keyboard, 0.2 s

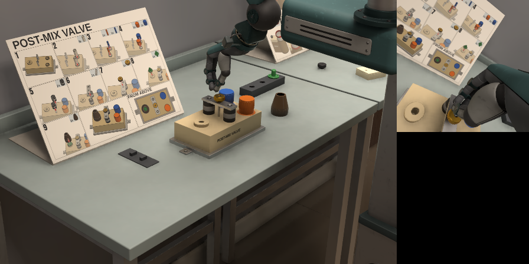R 52 596 1496, -10 99 -7, -56 0 83, 0, tips 19 43 121, 20 58 124, 5 59 124. Base. Camera 731, 1 43 90, 100 -1 0

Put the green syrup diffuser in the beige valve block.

> r1 z27 thumb 0 -8 1 index 0 5 0 middle -1 3 0 B 0 0 0.1
